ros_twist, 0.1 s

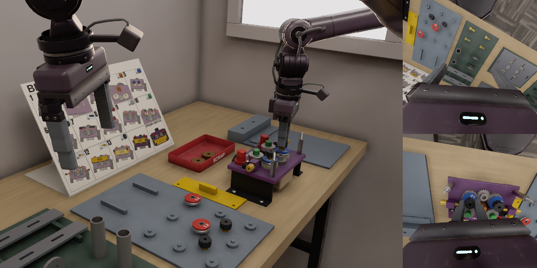R 473 -328 111, 0 0 -100, -21 98 0, 24. L 523 286 304, -4 -14 -99, -36 93 -11, 110. Base. Camera 85 652 541, 51 -77 -38, -82 -57 3

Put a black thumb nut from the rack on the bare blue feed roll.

right_twist: {linear: {x: 0.000, y: 0.000, z: 0.000}, angular: {x: 0.00, y: 0.00, z: -2.18}}
right_gripper: {position: 0.020}
left_twist: {linear: {x: 0.000, y: 0.000, z: 0.000}, angular: {x: 0.00, y: 0.00, z: 0.00}}
left_gripper: {position: 0.110}
cmd_vel: {linear: {x: 0.000, y: 0.000}, angular: {z: 0.00}}
